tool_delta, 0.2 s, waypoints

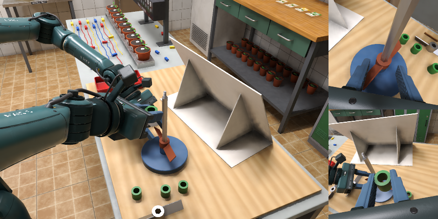R -27 358 428, 54 50 67, 78 0 -63, 25. L -21 551 572, 60 64 -48, -63 0 -78, 49. Camera 656, 0 63 77, 100 0 0

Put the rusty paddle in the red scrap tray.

R500500500500500500475 L499499517500500500495
